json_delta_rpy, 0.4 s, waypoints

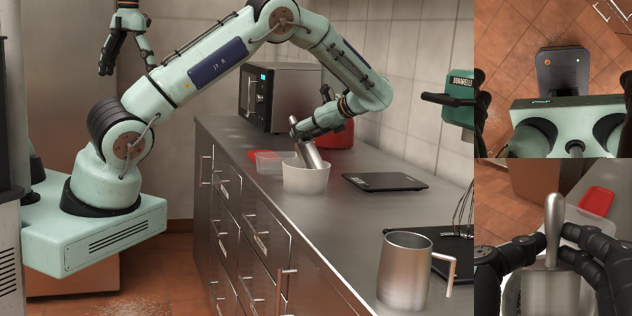R 626 -380 163, 25 82 -52, 96 -29 0, 11, tips 0 -17 176, 15 17 178, -15 16 178. L 402 70 314, 0 0 -100, 0 -100 0, 152, tips 0 92 177, 15 -91 178, -15 -91 178. Camera -733 -995 447, 83 50 -24, 53 -85 4

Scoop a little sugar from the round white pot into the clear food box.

{"right": {"position": {"x": 8.1, "y": 31.4, "z": -6.3}, "rotation": {"roll": -16.2, "pitch": 4.1, "yaw": -0.6}, "grip": 0.00, "thumb": {"thumb_x": 0.0, "thumb_y": 20.9, "thumb_z": -10.1}, "index": {"index_x": 0.0, "index_y": -18.2, "index_z": -7.3}, "middle": {"middle_x": 0.0, "middle_y": -19.0, "middle_z": -9.0}}, "left": {"position": {"x": 0.0, "y": 0.6, "z": 0.0}, "rotation": {"roll": -0.1, "pitch": 0.0, "yaw": 0.0}}}
